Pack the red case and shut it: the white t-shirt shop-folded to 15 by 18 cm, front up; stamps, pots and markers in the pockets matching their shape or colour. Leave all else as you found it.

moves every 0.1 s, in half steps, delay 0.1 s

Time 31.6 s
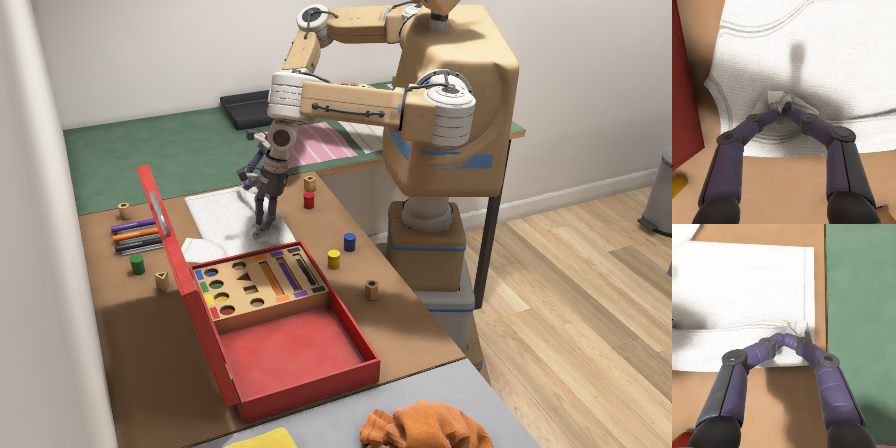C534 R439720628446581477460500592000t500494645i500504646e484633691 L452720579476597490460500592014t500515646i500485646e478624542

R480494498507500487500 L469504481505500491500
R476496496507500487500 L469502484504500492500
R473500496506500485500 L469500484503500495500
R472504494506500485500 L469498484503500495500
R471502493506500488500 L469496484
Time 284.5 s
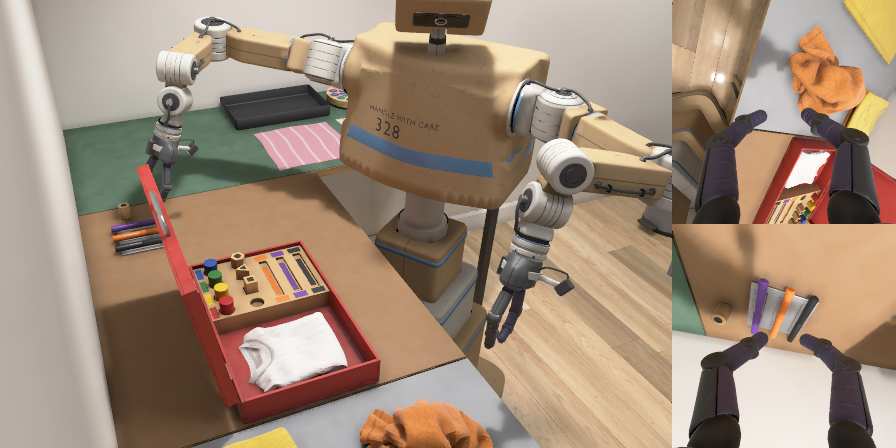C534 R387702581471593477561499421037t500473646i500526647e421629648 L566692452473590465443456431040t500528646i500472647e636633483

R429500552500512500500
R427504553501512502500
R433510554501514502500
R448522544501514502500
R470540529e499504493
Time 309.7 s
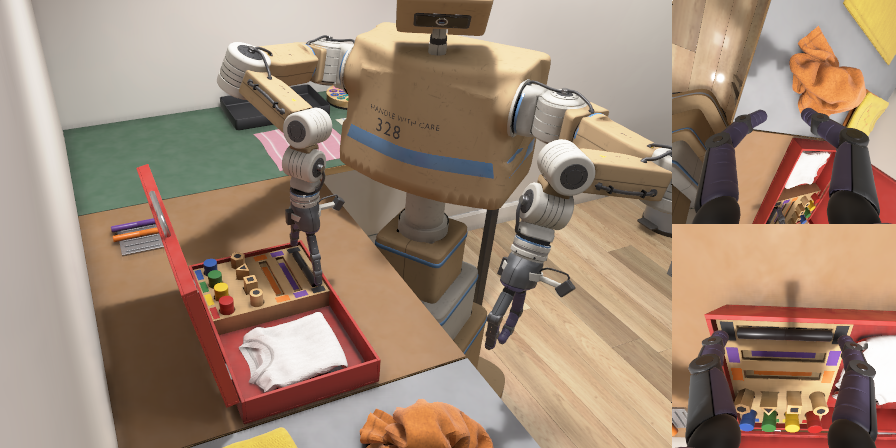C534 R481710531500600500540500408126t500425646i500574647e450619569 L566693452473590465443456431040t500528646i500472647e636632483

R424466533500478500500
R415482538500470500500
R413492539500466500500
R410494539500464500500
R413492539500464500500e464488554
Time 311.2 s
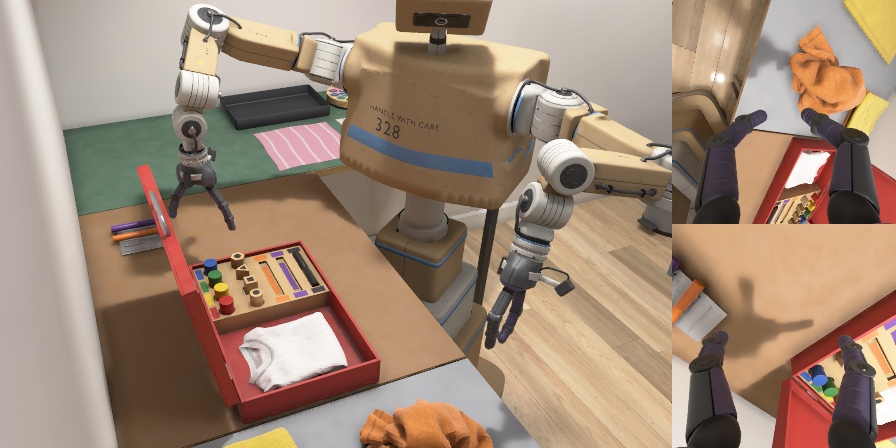C534 R421703557501600500596499471126t500425646i500574647e425612607 L566693452473590465443456431040t500528646i500472647e636633483

R437510530500464500500e490520510
R437512530501464502500e489528509
R437516530500462503500e491528505
R437516530500462503500e493526501
R434514530501462502500
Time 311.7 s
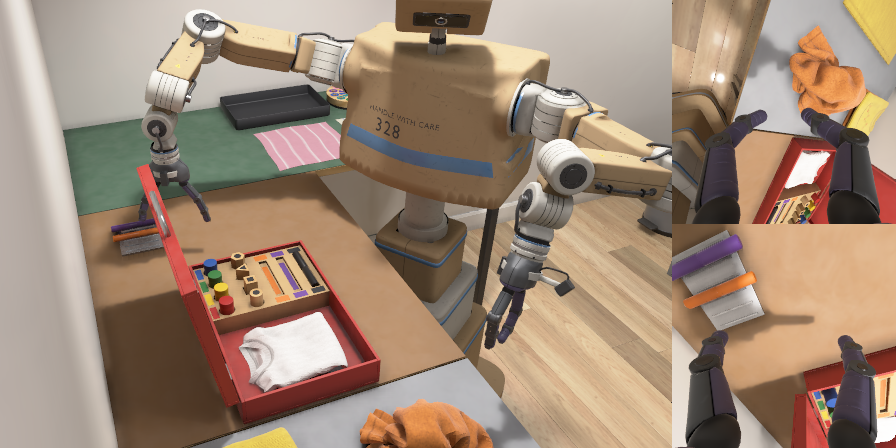C534 R404706564501600500600499504126t500425646i500574647e422617612 L566693452473590465443456431040t500528646i500472647e636633483

R434514530498464501500
R433518531498466501500e497532484
R437524530500476503500e498544478
R442530526501484502500e499544467
R457526520e504538466
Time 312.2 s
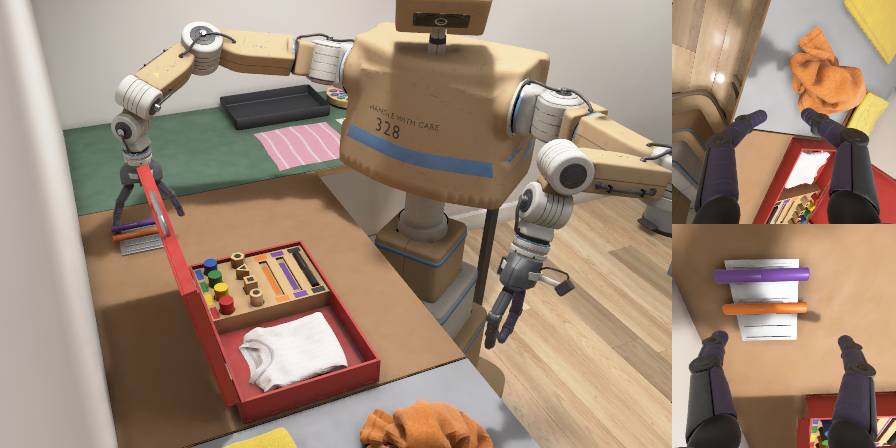C534 R387712572501600500594499533126t500425646i500574647e421624610 L566693452473590465443456431040t500528646i500472647e636633483

R473518514500496503500e502530478
R489516509e503522487
R497516505e501516489
R501512502
R503502500
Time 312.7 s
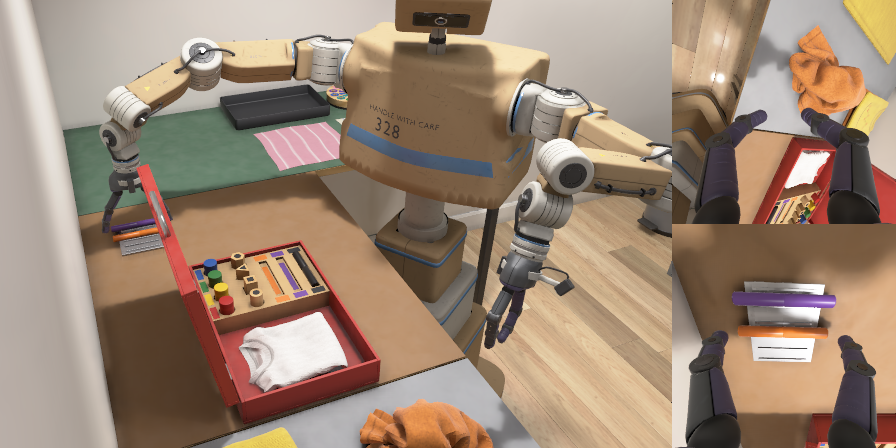C534 R380718575500600500593499537126t500425646i500574647e421630606 L566692452473590465443456431040t500528646i500472647e636632483

hold
hold
hold
hold
R506496501
hold
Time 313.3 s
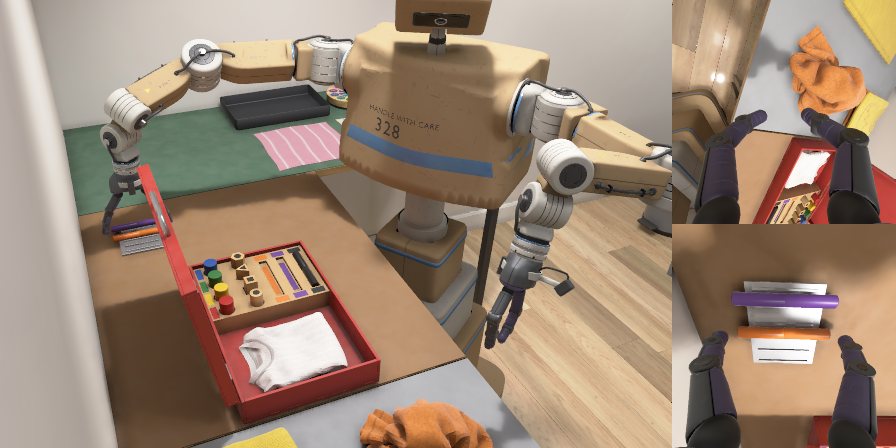C534 R379719575500600500593500537126t500425646i500574647e421631606 L566692452473590465443456431040t500528646i500472647e636632483

hold
hold
R504500502
R506506501
R506512501
R504514502
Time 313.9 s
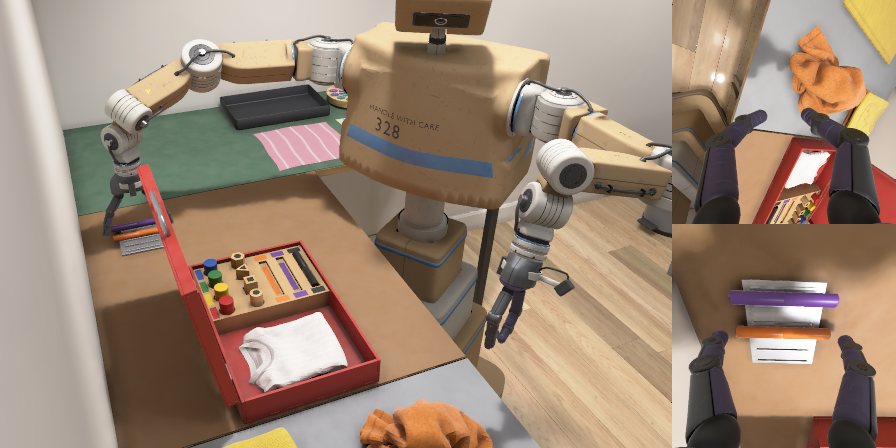C534 R380720574500600500593500537126t500425646i500574647e421631606 L566692452473590465443456431040t500528646i500472647e636632483

R503512503
R505510503
R505508503
R504504502
hold
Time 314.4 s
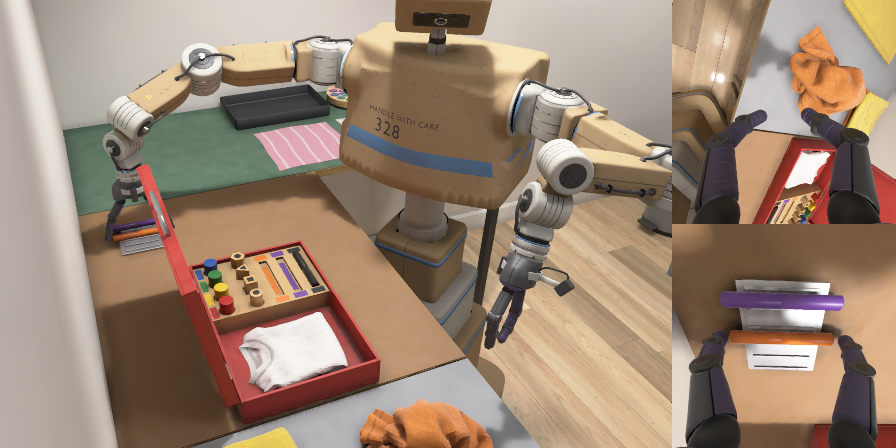C534 R380723575500600500593500537126t500425646i500574647e421633606 L566692452473590465443456431040t500528646i500472647e636632483

hold
R503498503
hold
Rt500505500i500495500
hold
Rt500505500
Rt500504500i500497499
Rt500502501i500496501
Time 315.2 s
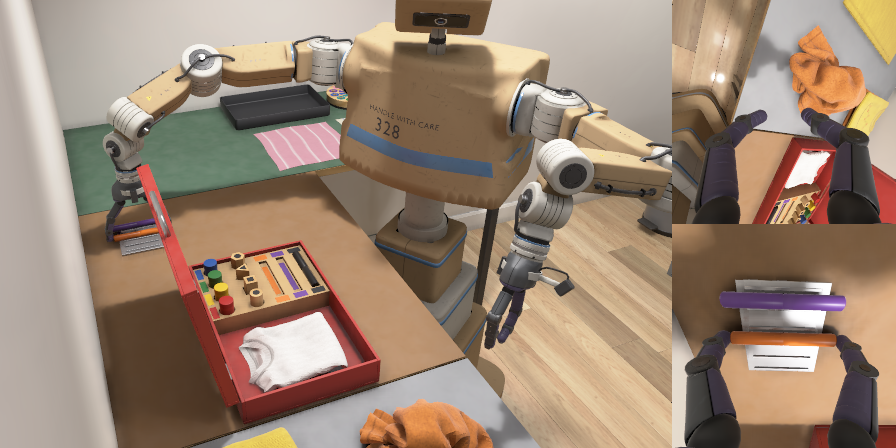C534 R380724575500600500593500537122t500430646i500569647e421634606 L566692452473590465443456431040t500528646i500472647e636632483

Rt500503502i500493503
hold
Rt500505501i500492502
hold
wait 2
R504480502
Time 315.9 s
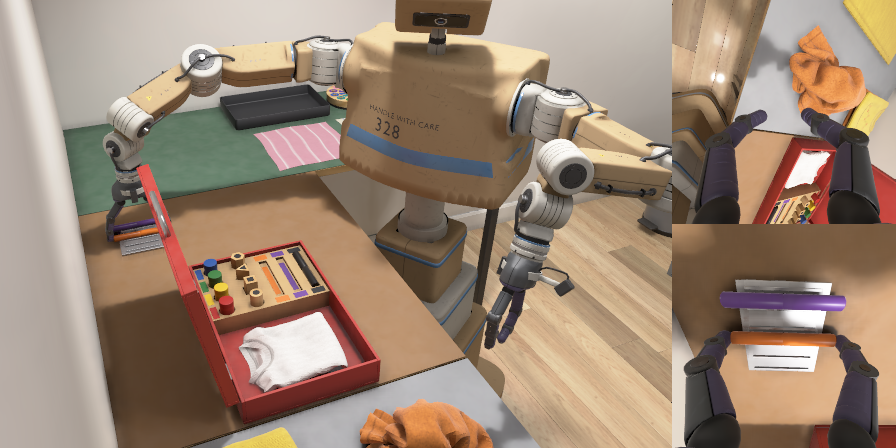C534 R380724575500600500593500537120t500431646i500568647e421634606 L566693452473590465443456431040t500528646i500472647e636632483

R506460501
R521442491500510500500
R539438481500520500500
R556444470500526500500
R563458467500528500500
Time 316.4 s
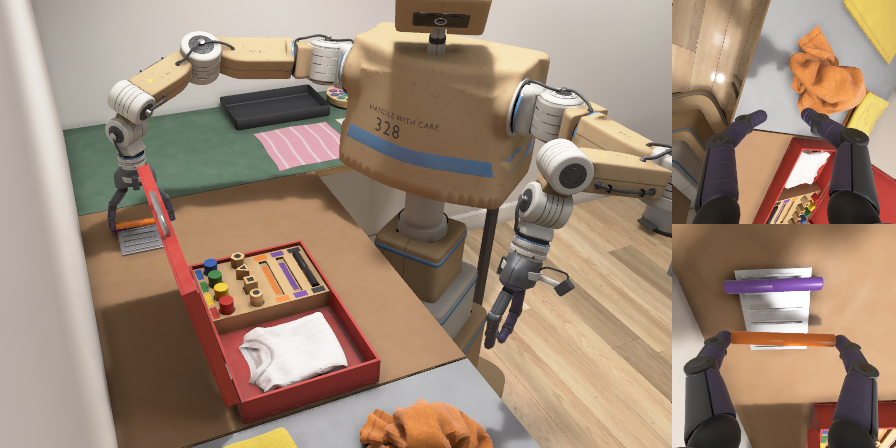C534 R385713572499600500596501528120t500431646i500568647e421627609 L566692452473590465443456431040t500528646i500472647e636632483

R563470467500530497500
R557480469500532497500e507478487
R555482469500532497500e509474482
R551482471500532500500e509478482
R550484473500534500500e508488481
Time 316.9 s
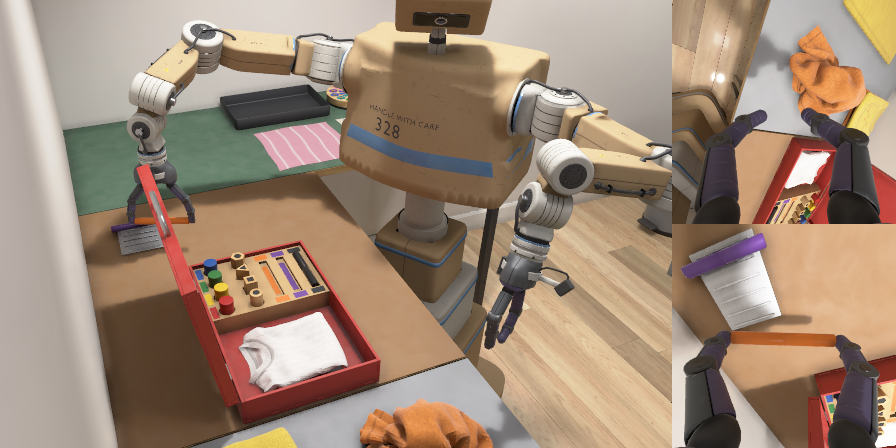C534 R400706563500600500600500500120t500431646i500568647e422621610 L566692452473590465443456431040t500528646i500472647e636632483

R547486472499534498500e510488477
R546486474499534498500e510490477
R547486472499532498500e511488473
R550488473499532498500e511490473
R553490473500532500500e513490472
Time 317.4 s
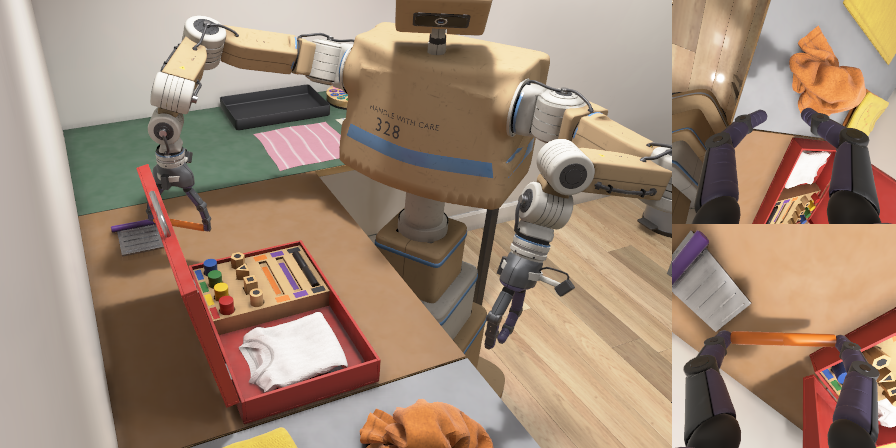C534 R411703555500600500596500471120t500431646i500568647e424618606 L566692452473590465443456431040t500528646i500472647e636632483

R554494475502534499500e513494469
R553494473499534498500e513496469
R556494470499534498500e516492466
R557496472500532500500e520492464
R562496465500532500500e522498457
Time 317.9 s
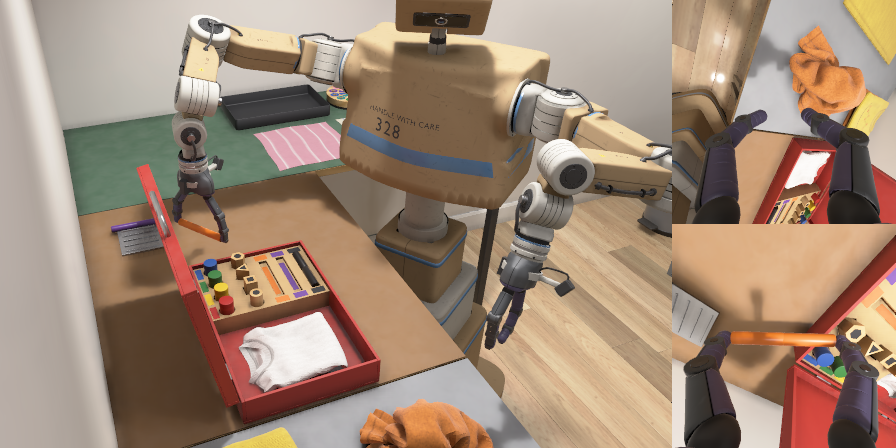C534 R425702547500600500583500444120t500431646i500568647e427615599 L566693452473590465443456431040t500528646i500472647e636632483

R567500462499534498500e524504453
R573500459499534498500e531496449
R573502459499534498500e535496448
R574502461499534498500
R572504462499534498500
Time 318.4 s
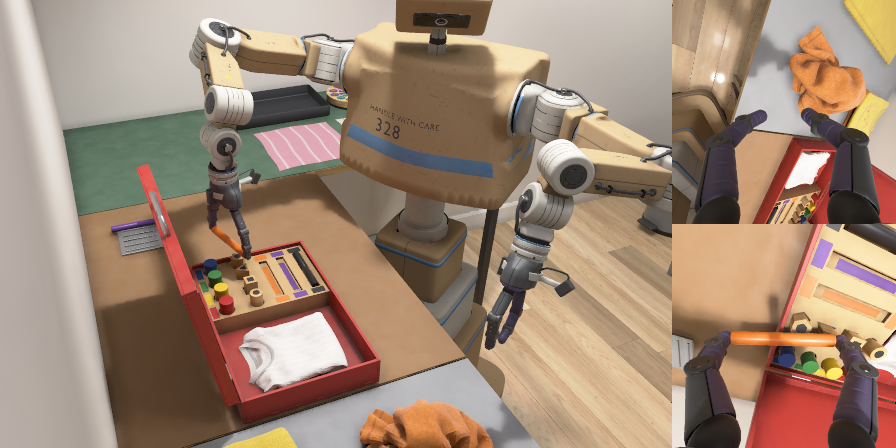C534 R442703536500600500562500422120t500431646i500568647e434614588 L566693452473590465443456431040t500528646i500472647e636633483

R571504461500532500500e541510446
R570506459500532500500e550498447
R559512465499522498500
R548520474499512498500
R536522481
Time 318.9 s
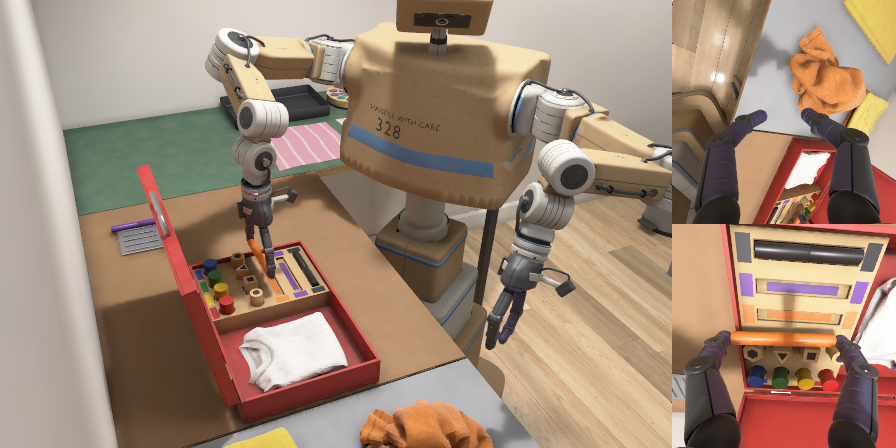C534 R459706526500600500541500409120t500431646i500568647e444615575 L567693452473590465443456431040t500528646i500472647e636632483

R524520488498502501500
R512518496
R504520502
R500518503
R498512501
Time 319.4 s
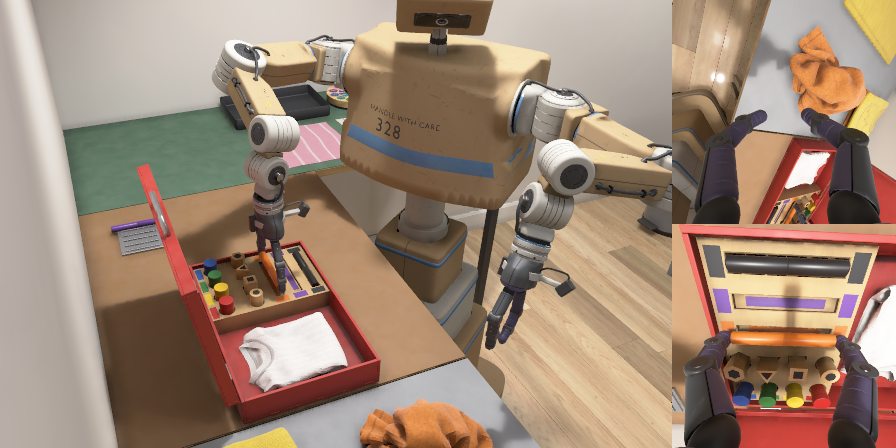C534 R464712523500600500539500408120t500431646i500568647e448619571 L567693452473590465443456431040t500528646i500472647e636632483

hold
R501500502
hold
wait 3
R497496505
hold
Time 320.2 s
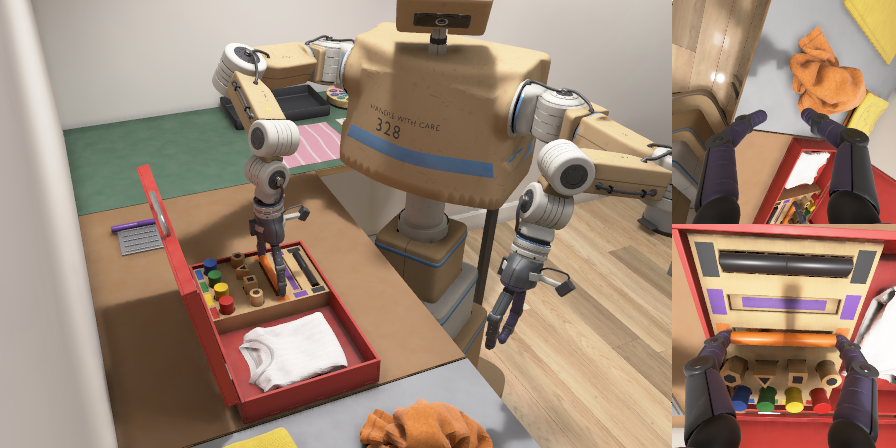C534 R464713523500600500540500408120t500431646i500568647e448621570 L567693452473590465443456431040t500528646i500472647e636632483

hold
R498498504
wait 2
R501500504
R503502503
R503504503
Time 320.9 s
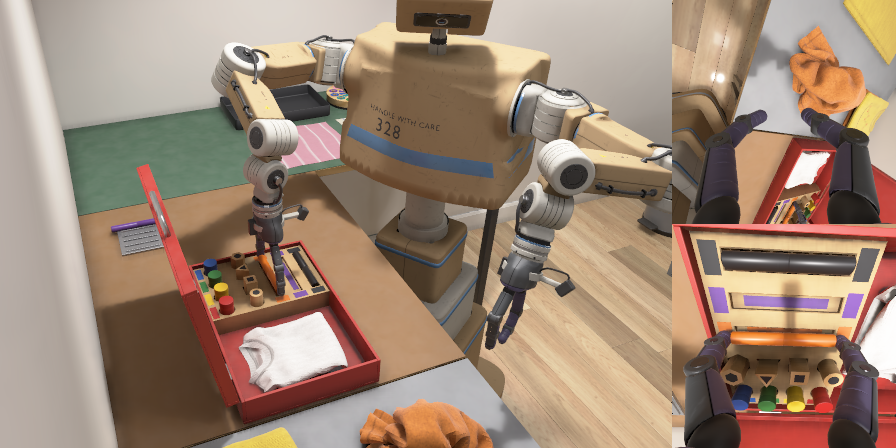C534 R463713523500600500540500408120t500431646i500568647e447621570 L567693452473590465443456431040t500528646i500472647e636632483

hold
R500500503
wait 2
Rt500503501i500496501
Rt500499500i500500501
Rt500498500i500502500
Rt500496500i500504500
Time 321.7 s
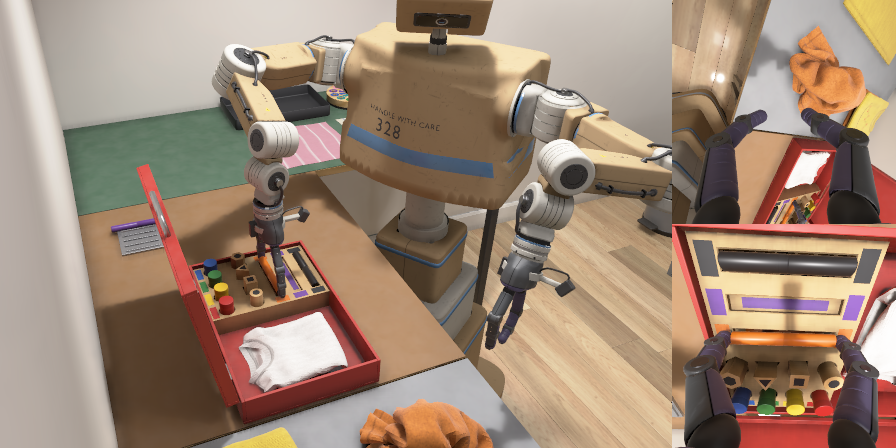C534 R464714523500600500540500408122t500430646i500569647e448622570 L567693452473590465443456431040t500528646i500472647e636632483

hold
Rt500497500
Rt500499500i500501500
Ri500501500
hold
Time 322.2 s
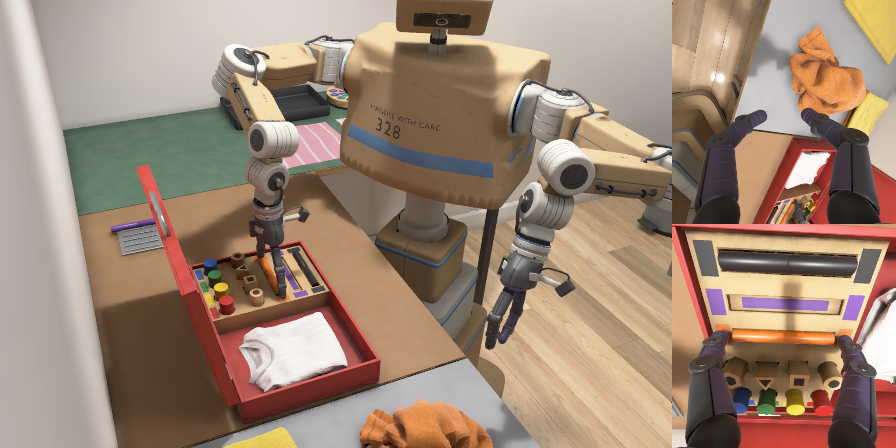C534 R464714523500600500540500408126t500425646i500573647e448622570 L567693452473590465443456431040t500528646i500472647e636632483

hold
R499480506
R496460508
R477448519500494500500
R452450533500488500500
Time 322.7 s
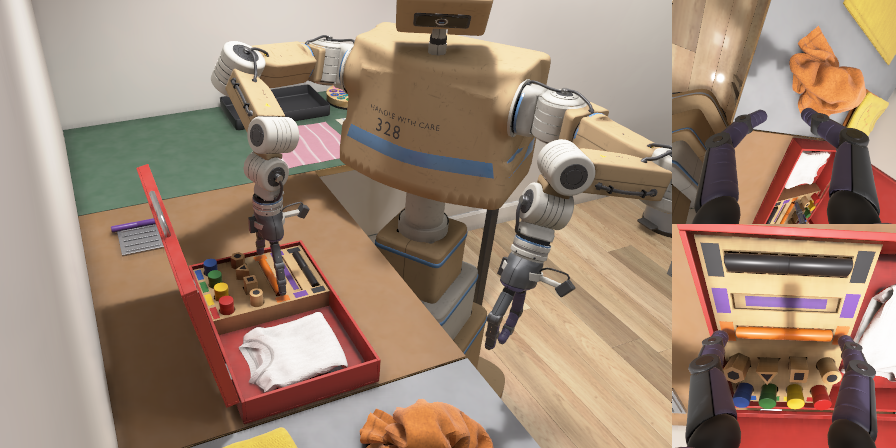C534 R464711523500600500540500408126t500425646i500574647e447619571 L566693452473590465443456431040t500528646i500472647e636632483

R436464544502478499500e462470546
R426480549502470499500e462476549
R422488553500464500500e462482551
R424490556500464500500e463488553
R421492558500464500500e464490554
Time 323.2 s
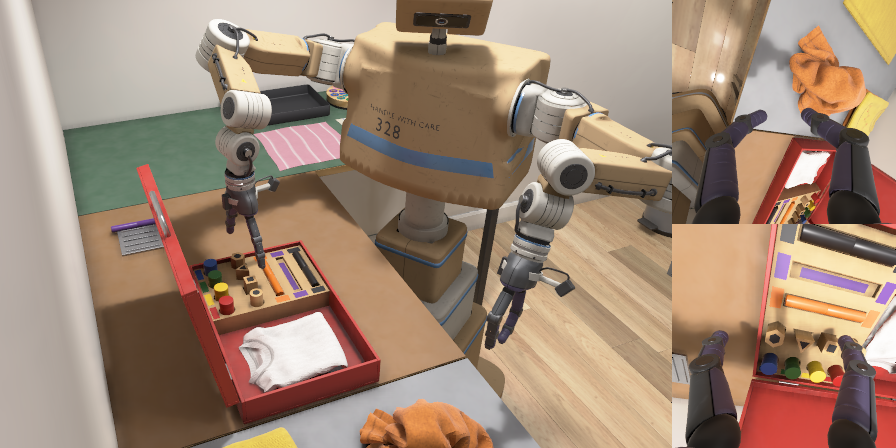C534 R448703533500600500558500418126t500425646i500574647e437612584 L566693452473590465443456431040t500528646i500472647e636632483

R421496558500464500500
R421498556501462502500
R426500555501462502500
R429498552501464502500e477512542
R432500550500464500500
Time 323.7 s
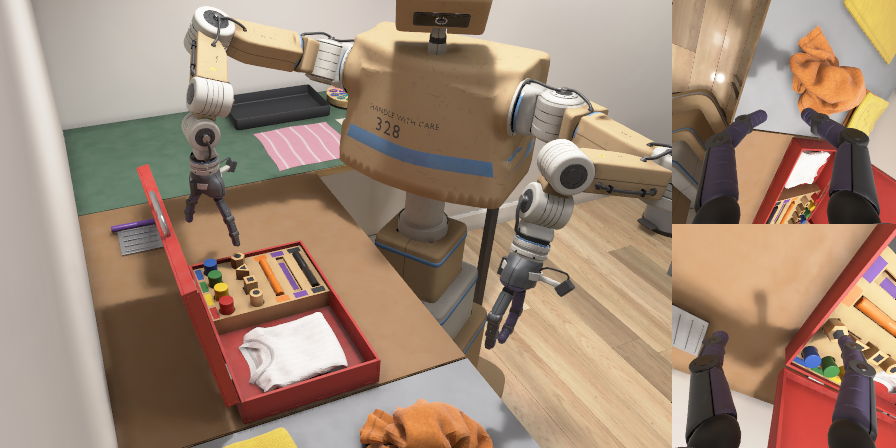C534 R428702547500600500581500442126t500425646i500574647e429610598 L566693452473590465443456431040t500528646i500472647e636632483

R437500546500464500500
R440498543501464502500e487510528
R441502545501462502500
R443506544501462502500
R444508542500462503500e489516522
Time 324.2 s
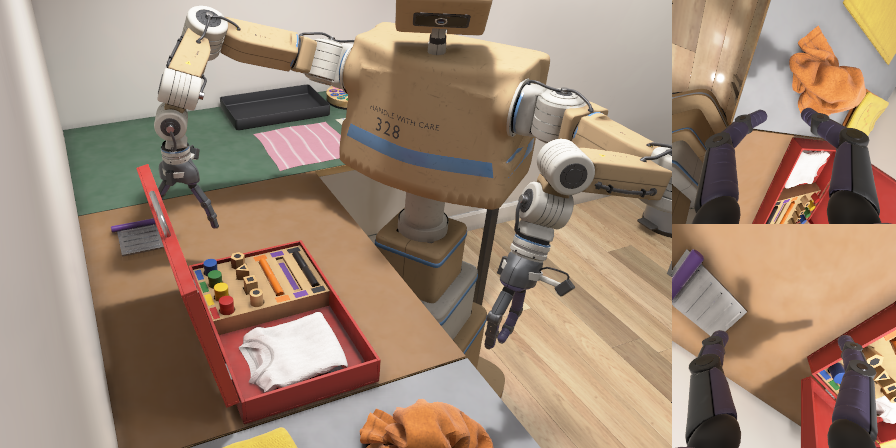C534 R411703559501600500596499471126t500425646i500574647e424613609 L566692452473590465443456431040t500528646i500472647e636632483

R449510541498464501500e489520519
R447512540500464500500e492520512
R446514538501464502500e494520505
R446516538500464503500e494520502
R446520541501462502500e494526502
